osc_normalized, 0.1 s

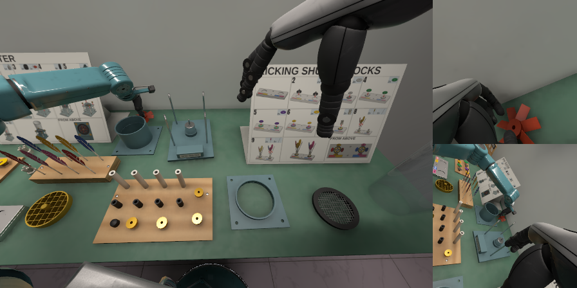R 396 -35 303, 0 0 -100, 52 85 0, 96, tips 15 -12 123, 21 106 124, 4 106 125. L 657 440 30, 0 0 -100, -79 -61 0, 17, tips 17 -25 106, 17 -69 107, 6 -44 74. Base. Head 12 49. Camera 216 16 420, 64 13 -76, 21 -98 0

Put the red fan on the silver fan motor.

[0.000, 0.000, 0.000, 0.000, 0.000, 0.000, -1.00, 0.000, 0.000, 0.000, 0.000, 0.000, 0.000, 0.000, 0.000, 0.000, 0.005, 0.000, -0.019, 0.002, -0.006, -0.013, 0.64, 0.000, 0.000, 0.000, 0.000, 0.000, 0.000, 0.000, 0.000, 0.000, 0.000, 0.000, 0.000, 0.000, 0.000]
